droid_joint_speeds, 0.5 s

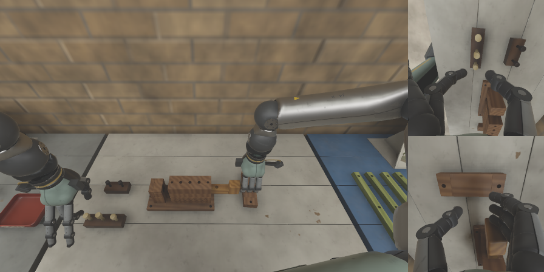R joints 101 48 -117 122 -70 -4 -8, 428 -229 96, 0 0 -100, -98 17 0, 45, tips 0 -32 145, 23 30 147, 0 30 147, -23 30 147. L joints 126 61 -131 131 -72 7 -35, 397 304 174, 0 0 -100, 98 -17 0, 30, tips 0 25 145, 23 -103 129, 0 -23 146, -23 -103 129. Torso joints 756. Base. Camera 134 -13 683, 68 -12 -73, -17 -99 0

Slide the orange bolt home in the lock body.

[-0.07, -0.30, 0.10, -0.10, -0.02, 0.02, 0.21, 0.65, 0.000, 0.000, 0.000, 0.000, 0.000, 0.000, 0.000, 0.000, 0.000, 0.000, 0.000, -0.002, 0.00, 0.00, 0.00, 0.00, 0.00, 0.00, 0.00, 0.76, 0.000, 0.000, 0.000, 0.000, 0.000, 0.000, 0.000, 0.000, 0.000, 0.000, 0.000, 0.000, 0.000, 0.000, 0.000, 0.000]
